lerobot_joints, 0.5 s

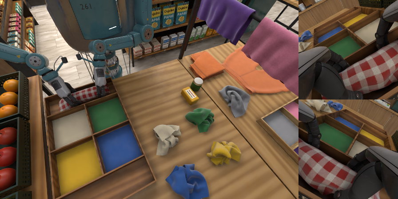R joints 38 72 -88 126 -8 -41 104, 335 -237 783, 1 29 -96, 100 0 0, 46, tips 15 15 124, 21 76 126, 4 75 126. L joints 24 0 -74 97 -16 -78 82, 336 -128 782, 0 -29 -96, -100 1 0, 44, tips 15 -14 124, 21 -74 126, 4 -72 125. Torso joints 324. Base. Camera 822 -80 1379, -47 26 -85, 42 91 4
{"right_j1.pos": 38.0, "right_j2.pos": 71.5, "right_j3.pos": -88.1, "right_j4.pos": 126.0, "right_j5.pos": -7.5, "right_j6.pos": -41.3, "right_j7.pos": 104.3, "right_grip.pos": 48, "right_thumb_x.pos": 14.8, "right_thumb_y.pos": 14.6, "right_thumb_z.pos": 124.4, "right_index_x.pos": 21.2, "right_index_y.pos": 76.4, "right_index_z.pos": 125.5, "right_middle_x.pos": 4.2, "right_middle_y.pos": 75.4, "right_middle_z.pos": 125.6, "left_j1.pos": 23.8, "left_j2.pos": 0.0, "left_j3.pos": -73.6, "left_j4.pos": 96.7, "left_j5.pos": -15.6, "left_j6.pos": -77.5, "left_j7.pos": 82.0, "left_grip.pos": 46, "left_thumb_x.pos": 15.1, "left_thumb_y.pos": -14.0, "left_thumb_z.pos": 124.1, "left_index_x.pos": 20.8, "left_index_y.pos": -73.9, "left_index_z.pos": 125.6, "left_middle_x.pos": 3.9, "left_middle_y.pos": -71.6, "left_middle_z.pos": 125.1, "t1.pos": 323.5, "forward.pos": 0.0, "left.pos": 0.0, "turn_left.pos": 0.0}

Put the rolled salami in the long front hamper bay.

{"right_j1.pos": 38.0, "right_j2.pos": 71.5, "right_j3.pos": -88.1, "right_j4.pos": 126.0, "right_j5.pos": -7.4, "right_j6.pos": -41.3, "right_j7.pos": 104.2, "right_grip.pos": 62, "right_thumb_x.pos": 15.6, "right_thumb_y.pos": 10.1, "right_thumb_z.pos": 124.3, "right_index_x.pos": 21.2, "right_index_y.pos": 83.5, "right_index_z.pos": 125.5, "right_middle_x.pos": 4.1, "right_middle_y.pos": 83.9, "right_middle_z.pos": 124.9, "left_j1.pos": 23.9, "left_j2.pos": 0.0, "left_j3.pos": -73.5, "left_j4.pos": 96.7, "left_j5.pos": -15.5, "left_j6.pos": -77.6, "left_j7.pos": 81.8, "left_grip.pos": 64, "left_thumb_x.pos": 15.2, "left_thumb_y.pos": -10.3, "left_thumb_z.pos": 124.3, "left_index_x.pos": 21.1, "left_index_y.pos": -83.7, "left_index_z.pos": 125.6, "left_middle_x.pos": 4.0, "left_middle_y.pos": -91.5, "left_middle_z.pos": 124.5, "t1.pos": 323.6, "forward.pos": 0.0, "left.pos": 0.1, "turn_left.pos": 0.0}
